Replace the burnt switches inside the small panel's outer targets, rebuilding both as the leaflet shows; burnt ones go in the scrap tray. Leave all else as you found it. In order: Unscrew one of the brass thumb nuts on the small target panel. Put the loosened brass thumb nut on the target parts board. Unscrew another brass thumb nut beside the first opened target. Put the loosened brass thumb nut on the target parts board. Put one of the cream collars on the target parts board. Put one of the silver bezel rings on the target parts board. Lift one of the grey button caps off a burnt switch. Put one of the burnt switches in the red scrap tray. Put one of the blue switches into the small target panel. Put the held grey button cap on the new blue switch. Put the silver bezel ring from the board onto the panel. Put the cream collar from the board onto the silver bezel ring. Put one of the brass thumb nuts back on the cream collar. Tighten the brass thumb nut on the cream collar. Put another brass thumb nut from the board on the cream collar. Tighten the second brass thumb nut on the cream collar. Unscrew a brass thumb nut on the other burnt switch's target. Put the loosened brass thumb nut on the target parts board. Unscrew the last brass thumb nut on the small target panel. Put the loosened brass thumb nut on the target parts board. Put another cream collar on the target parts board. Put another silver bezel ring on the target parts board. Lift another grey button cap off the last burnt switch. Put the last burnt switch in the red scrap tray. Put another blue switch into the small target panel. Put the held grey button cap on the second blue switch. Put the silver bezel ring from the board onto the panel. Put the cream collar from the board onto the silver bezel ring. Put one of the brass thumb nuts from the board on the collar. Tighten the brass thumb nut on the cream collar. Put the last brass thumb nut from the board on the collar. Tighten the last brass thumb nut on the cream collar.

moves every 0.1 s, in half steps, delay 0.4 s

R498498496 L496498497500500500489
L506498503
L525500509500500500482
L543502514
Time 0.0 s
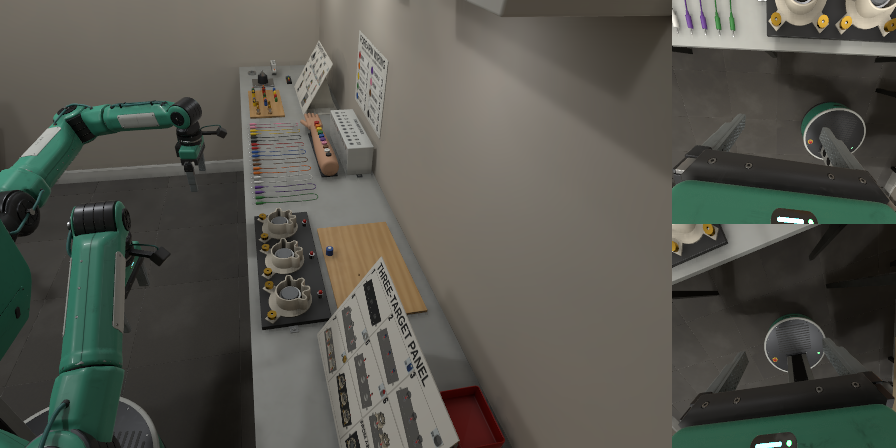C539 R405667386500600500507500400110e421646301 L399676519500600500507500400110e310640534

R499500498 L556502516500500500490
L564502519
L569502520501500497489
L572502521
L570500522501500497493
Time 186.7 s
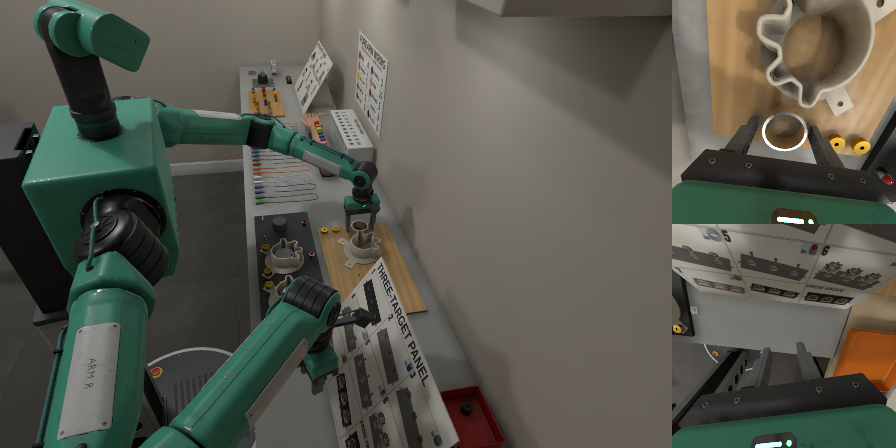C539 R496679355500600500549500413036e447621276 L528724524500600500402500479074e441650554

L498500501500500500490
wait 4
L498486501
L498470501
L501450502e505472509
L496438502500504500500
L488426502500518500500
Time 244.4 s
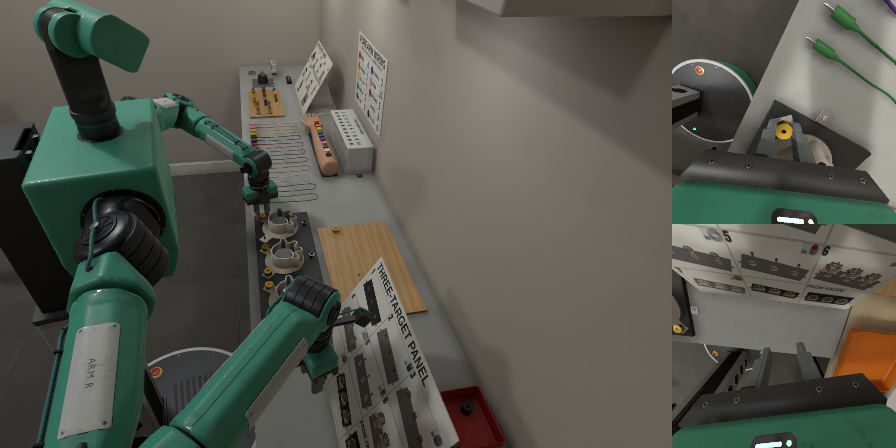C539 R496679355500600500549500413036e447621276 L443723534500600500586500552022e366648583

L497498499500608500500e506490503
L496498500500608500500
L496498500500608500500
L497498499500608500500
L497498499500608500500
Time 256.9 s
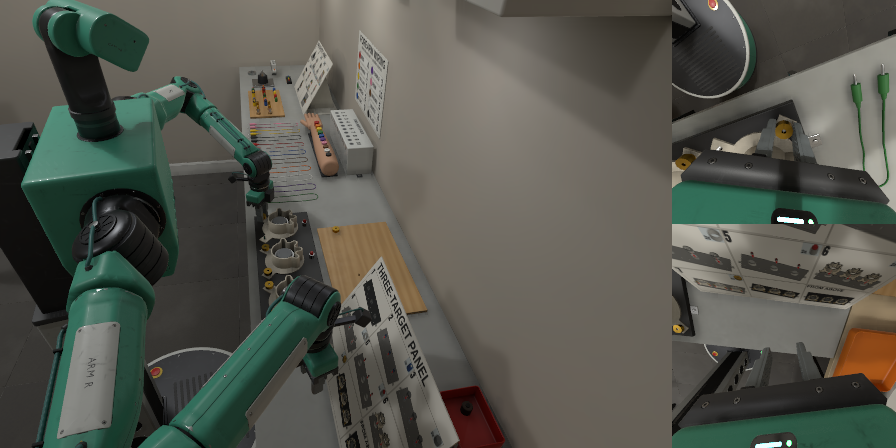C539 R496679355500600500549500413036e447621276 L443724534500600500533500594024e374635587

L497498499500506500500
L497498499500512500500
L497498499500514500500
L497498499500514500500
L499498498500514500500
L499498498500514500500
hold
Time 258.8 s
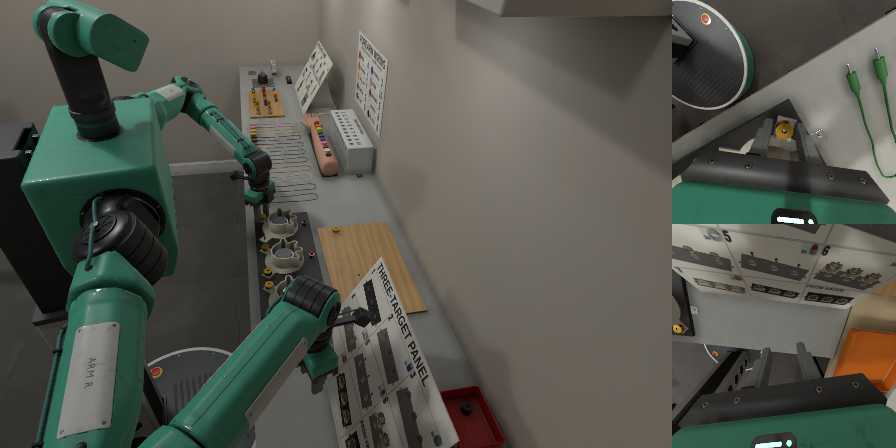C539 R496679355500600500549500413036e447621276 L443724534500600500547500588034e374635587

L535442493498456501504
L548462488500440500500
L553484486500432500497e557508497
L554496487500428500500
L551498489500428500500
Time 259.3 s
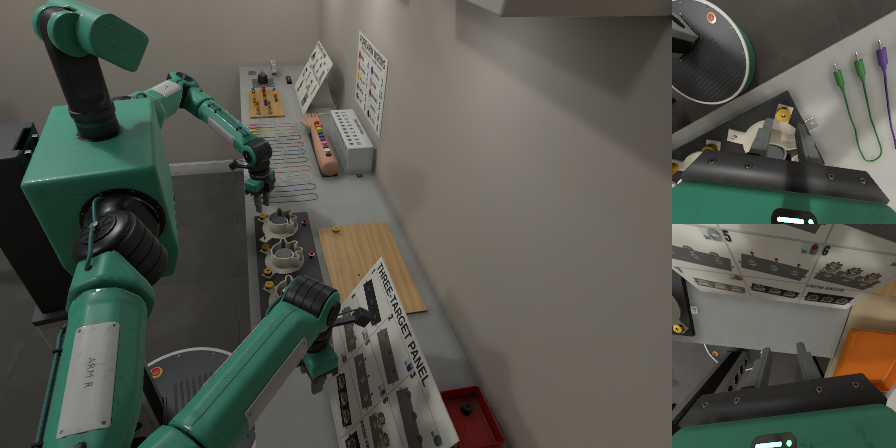C539 R496679355500600500549500413036e447621276 L445711534500600500540500592034e373631587

L547498491500430500500
L546498494502430499500
L545498492502428499500
L545500490499428498504
L545500490499430498500
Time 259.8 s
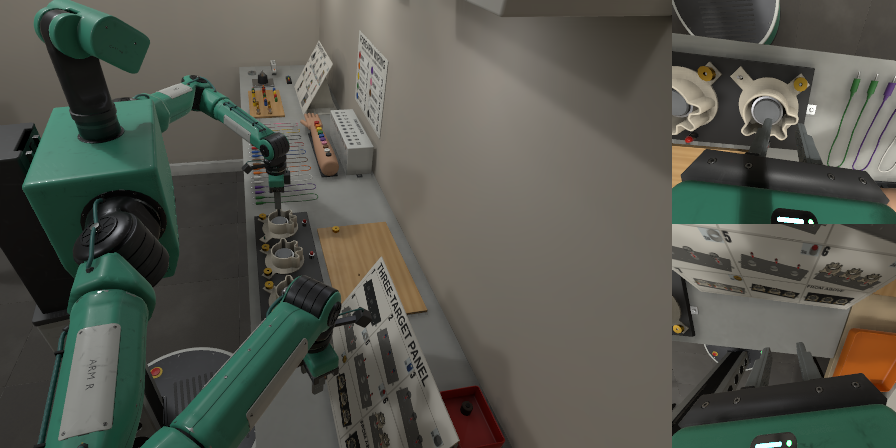C539 R496679355500600500549500413036e447622276 L460706531499600500473500596035e389635586

L543498491500428500497
L543498491502428499500
L541498492502428499500e539508484
L543500491500428500500e541508483
L545500492500428500500
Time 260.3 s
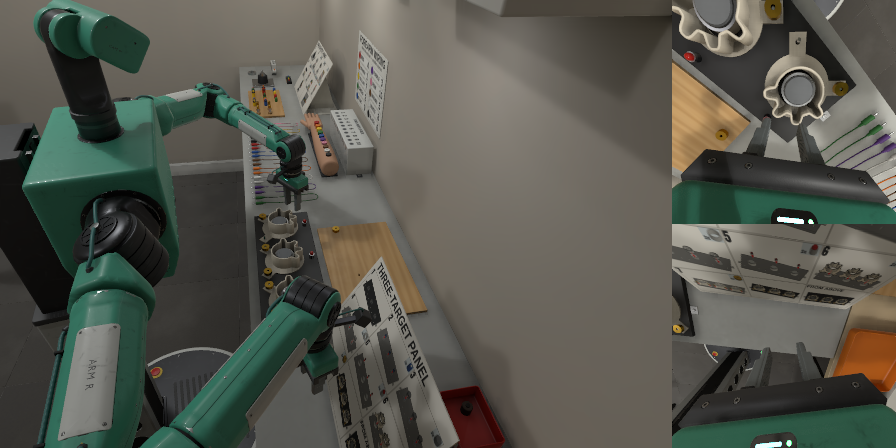C539 R496679355500600500549500413036e447622276 L472706529500600500424500565039e397639583

L545500490500430500500
L543496491501430497500
L545496490501428497500
L545498492500430500500
L550500492500428500500
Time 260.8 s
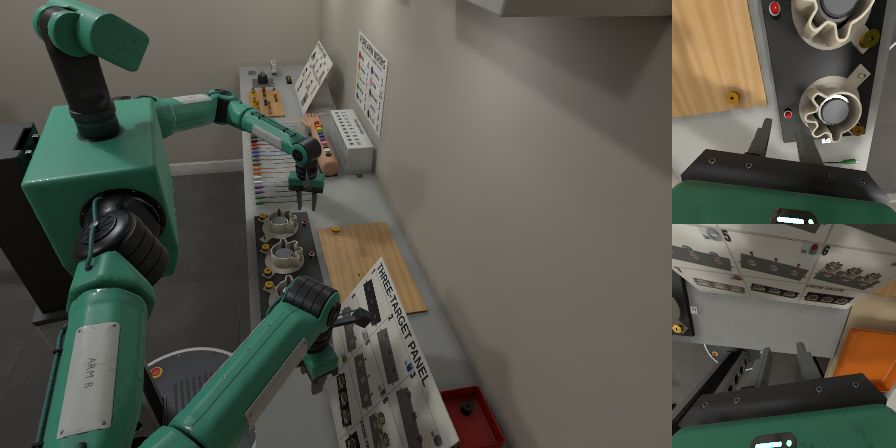C539 R496679355500600500549500413036e447621276 L484706527499600500400499503036e408642579

L551504494500428500500e543510473
L554514490500430500500
L553526488499434498500
L536544488501446497500
L518552495502464499500
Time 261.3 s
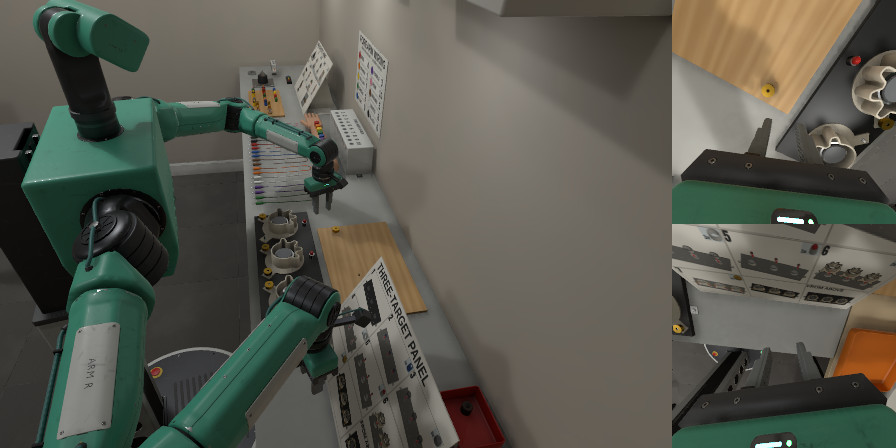C539 R496679355500600500549500413036e447621276 L497706524500600500419500441036e418646573

L502548499500482500500
L497532504
L496516502
hold
hold
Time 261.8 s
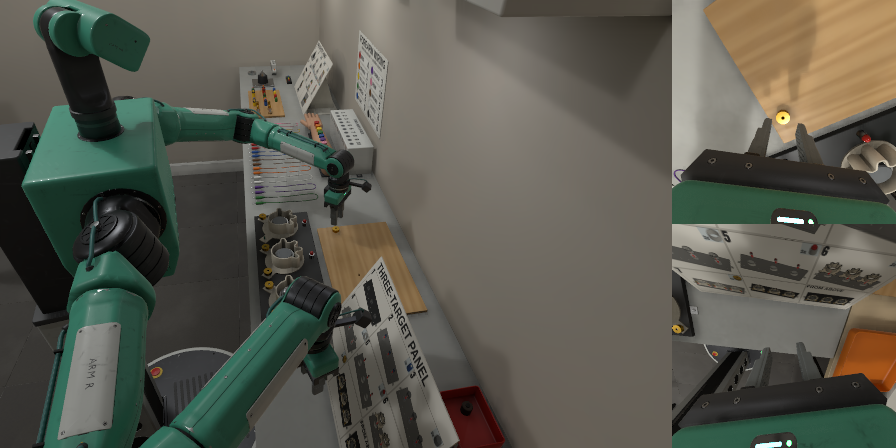C539 R497679355500600500549500413036e447621276 L508715521499600500460500408036e426652566

L497506499
L496512502
L495518503
L495520503
L495520503
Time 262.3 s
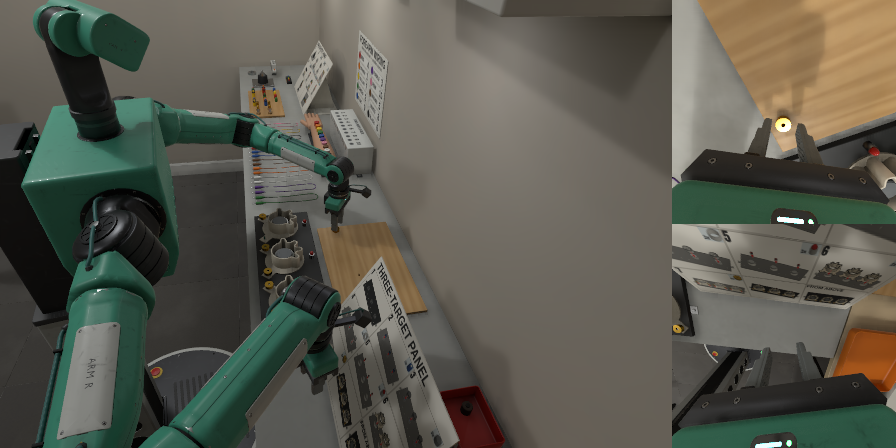C539 R496679355500600500549500413036e447621276 L508720522500600500462500407036e426655565

L496514500
L497508499
hold
hold
hold
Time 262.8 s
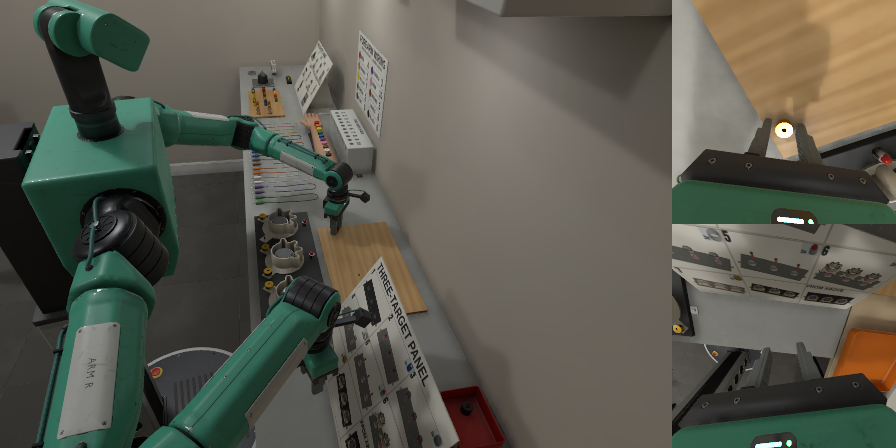C539 R496679355500600500549500413036e447621276 L508725522500600500462500407036e425657564

L498498501500500500464
hold
L498498501
hold
hold
hold
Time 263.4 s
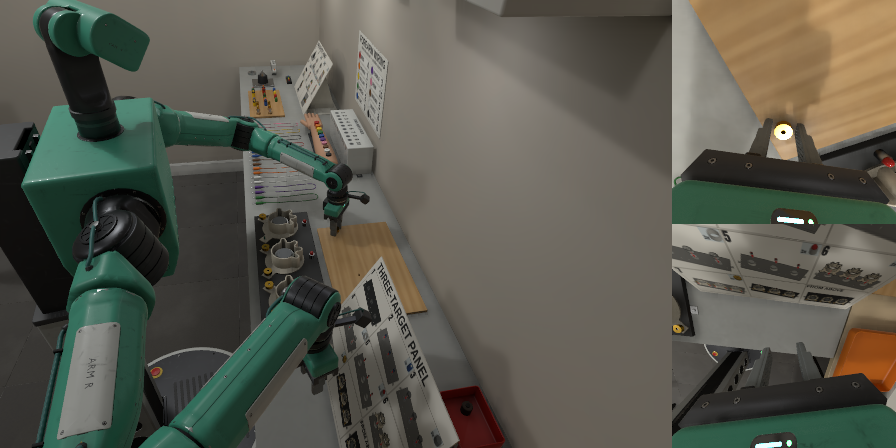C539 R496679355500600500549500413036e447621276 L508726522500600500462500407023e425657564

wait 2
L498482501
L498466501
L496450502500496500500e504476512
L494442501500488500500
L488434499500472500500
L478436498500456500500
L463456494500450500500
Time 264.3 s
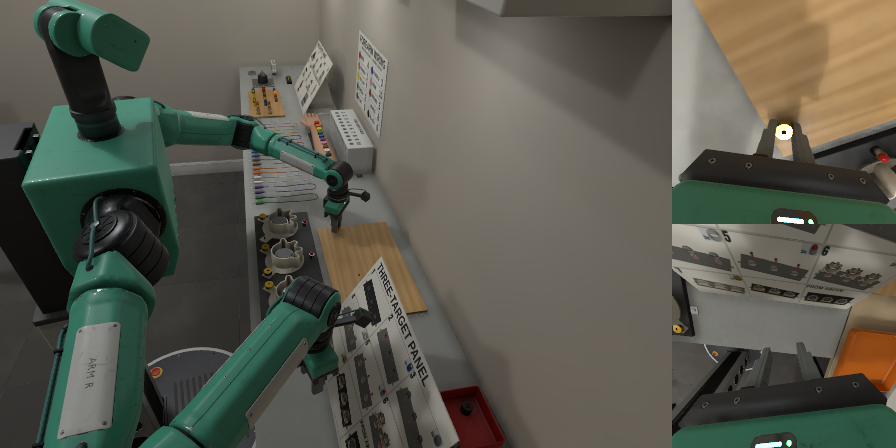C539 R496679355500600500549500413036e447621276 L508721522500600500463500407022e426654565

L450478490500448500500
L446490487500448500500
L449496488498448501500
L451498487498448501500e472506512
L449498488500448500500
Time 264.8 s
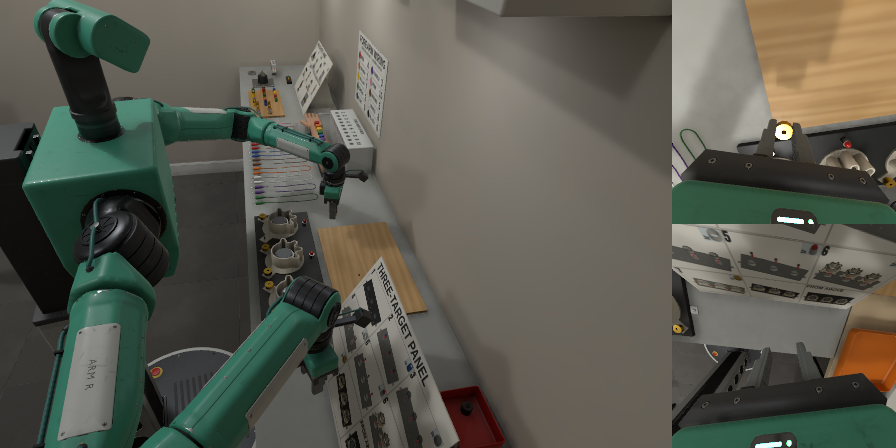C539 R496679355500600500549500413036e447621276 L503708521500600500491500400022e423651569

L449498488500448500500
L449498488500448500500
L451500487500448500500
L451498487500448500500
L452498489498448501500
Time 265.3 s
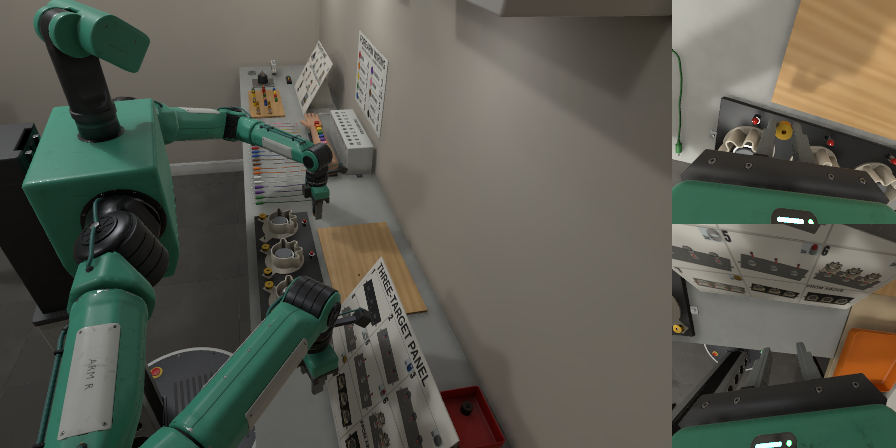C539 R496679355500600500549500413036e447621276 L490706518500600500539500408022e414653572

L452500489498448501500
L451500487500448500500
L450498486500448500500e473506505
L448496487500448500500e473504505
L446496487500448500500e470506507
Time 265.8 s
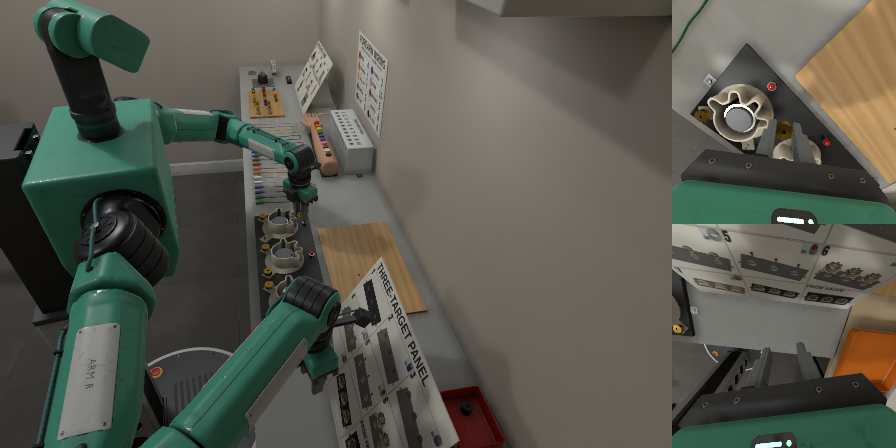C539 R496679355500600500549500413036e447621276 L477706514500600500577500436022e406657574

L442498488500448500500
L437502488500450500500
L435514484498452501500
L437528483498456501500
L458544488500474500500
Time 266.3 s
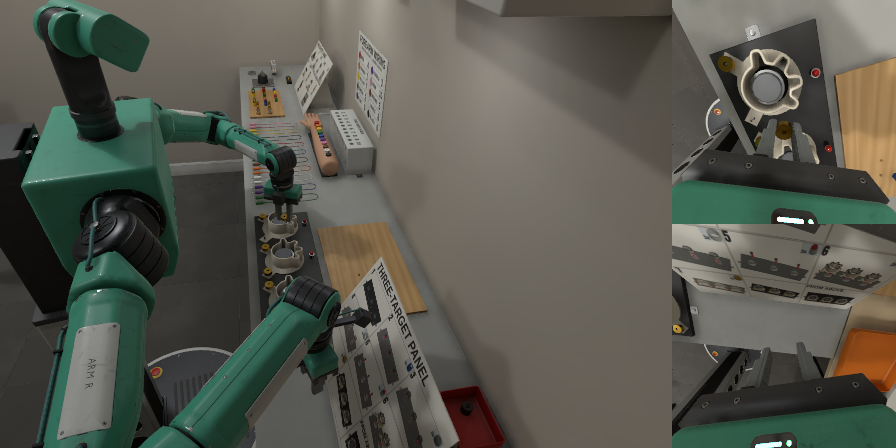C539 R496679355500600500549500413036e447621276 L464706511500600500598500480022e398659576

L479554495
L492550497
L495536498500500500500
L497518499
hold
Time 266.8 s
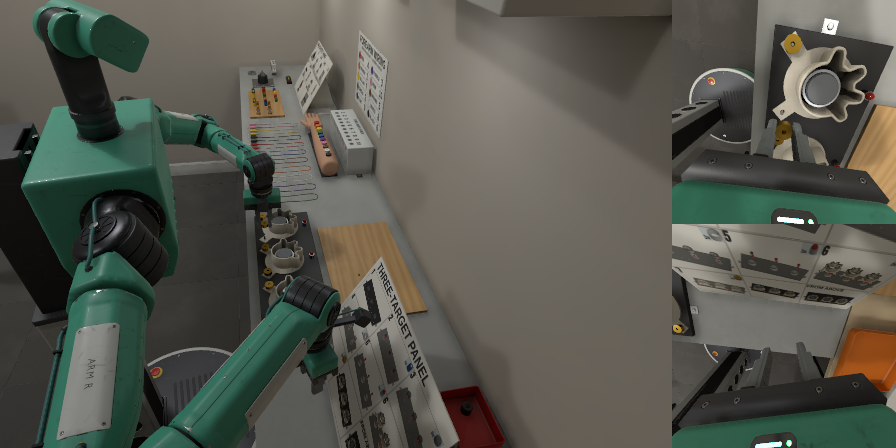C539 R496679355500600500549500413036e447621276 L449712507500600500598500519022e387663576

hold
hold
L499498503
L500498504
L500498504
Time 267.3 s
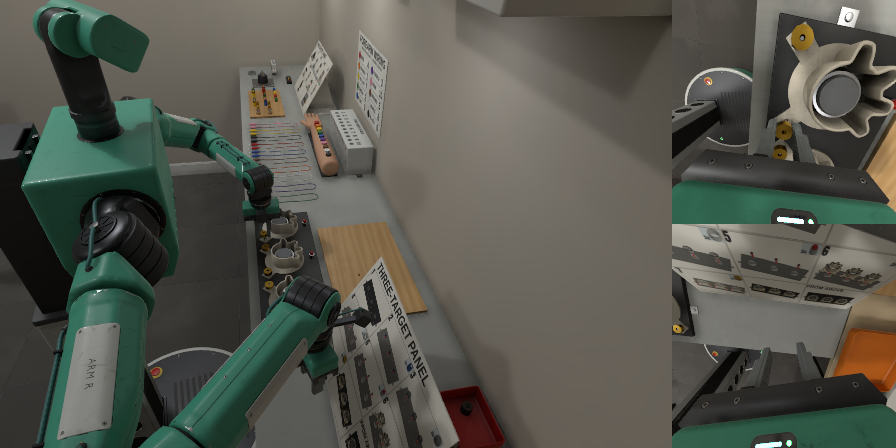C539 R496679355500600500549500413036e447621276 L448720507500600500598500519022e385666575

L498500505
hold
hold
hold
L497498499
hold
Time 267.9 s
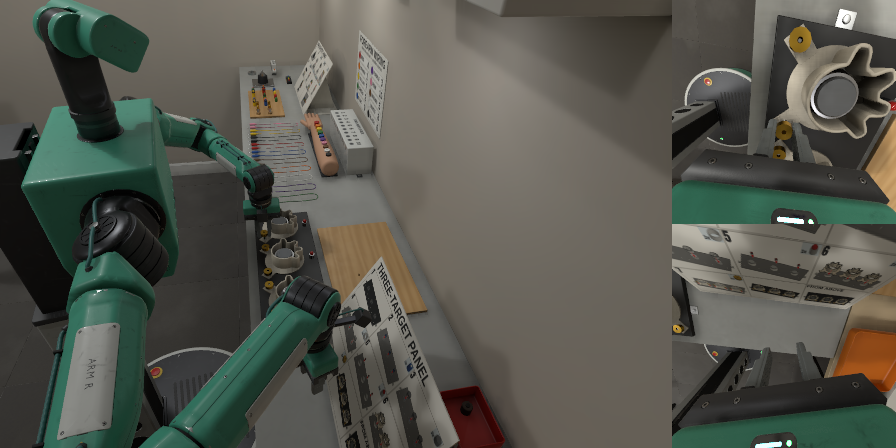C539 R496679355500600500549500413036e447621276 L449720508500600500598500519022e385666575

hold
hold
L499502498
L499506498
L498508501
L498506501
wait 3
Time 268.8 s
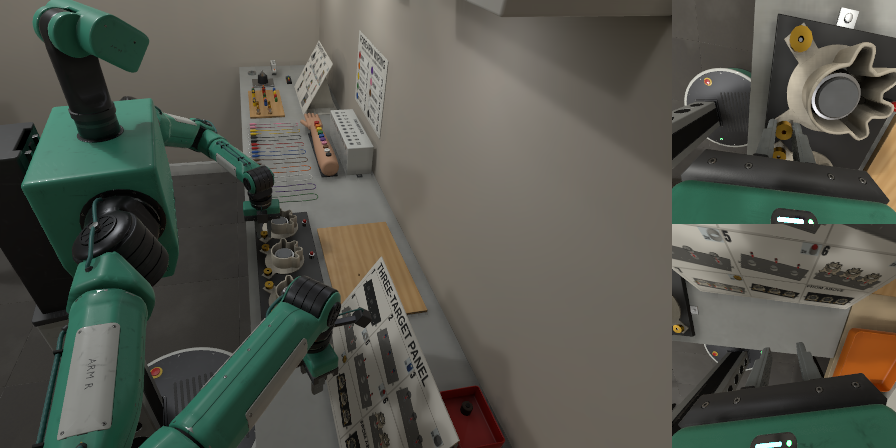C539 R496679355500600500549500413036e447621276 L449721507500600500598500519022e385666575

L498502501
L498506501
L498508501
L497506499
L497504499
hold
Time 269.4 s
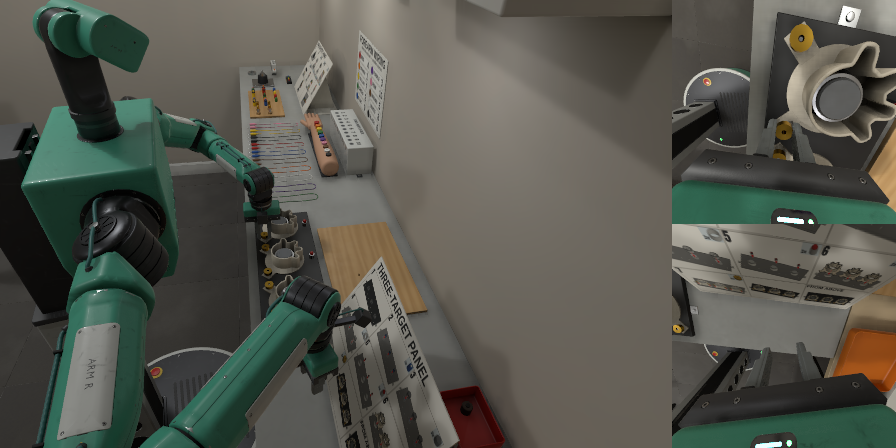C539 R496679355500600500549500413036e447621276 L449722507500600500598500519022e384666575

hold
L497504499500544500500e510486506
L497504499500586500500e515474512
L497502499500604500500
L499502498500606500500
L499502498500608500500
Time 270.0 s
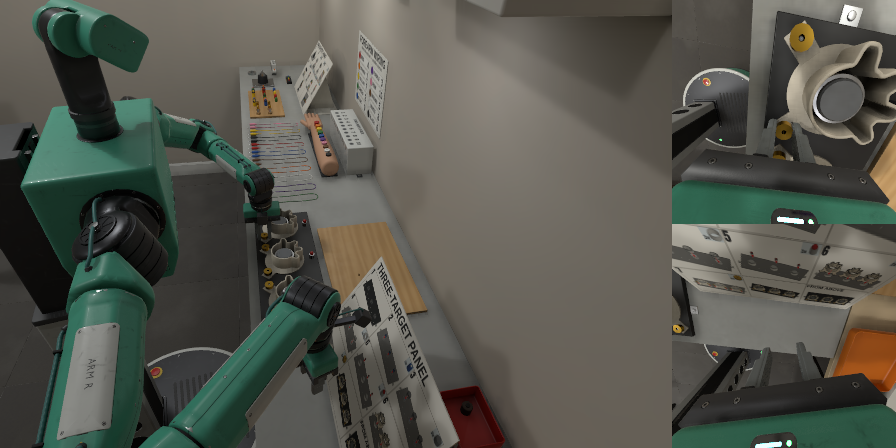C539 R496679355500600500549500413036e447621276 L449723508500600500599500516022e384667575

L497502499500608500500
L497502499500608500500e518476509
L497502499500606500500e520474508
L497502499500606500500e517476507
L498502501500608500500
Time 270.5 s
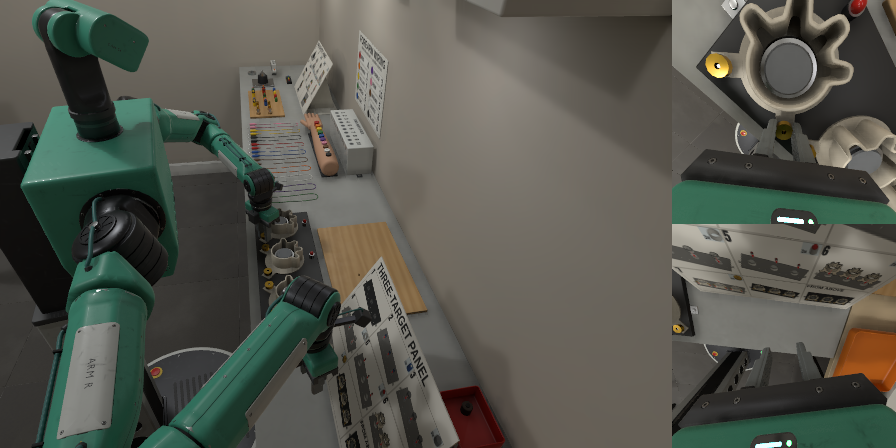C539 R496679355500600500549500413036e447621276 L449723507500600500570500428022e388660577

L498502501500608500500
L498502501500608500500
L498502501500608500500
L498502501500606500500e518476504
L498502501500606500500
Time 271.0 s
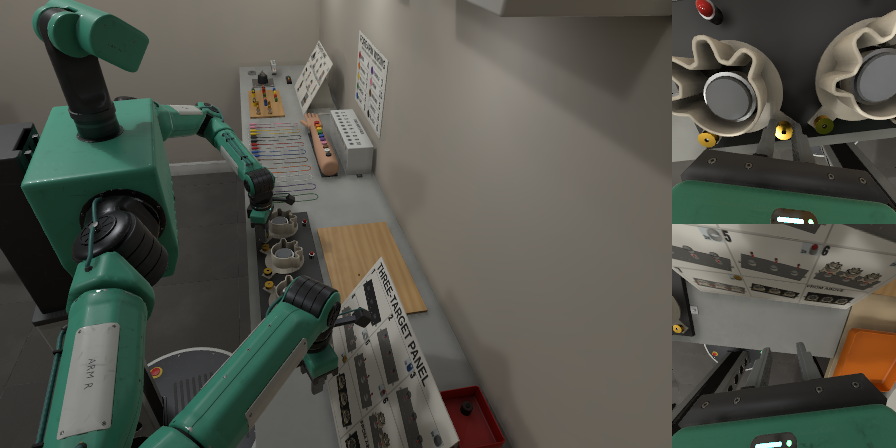C539 R496679355500600500549500413036e447621276 L449723507500600500479500402022e392654580

L498502501500606500500
L498502501500606500500
L499502503500606500500
L499502503500608500500e517476502
L499502503500606500500e520474503
